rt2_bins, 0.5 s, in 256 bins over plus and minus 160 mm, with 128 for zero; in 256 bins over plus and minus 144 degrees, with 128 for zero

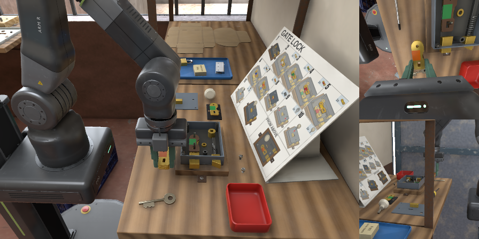R 372 -104 65, 0 0 -100, 100 0 0, 28. Camera 436 -558 537, -4 80 -60, 100 4 -1

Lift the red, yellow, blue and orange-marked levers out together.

0 119 118 90 128 128 128 156
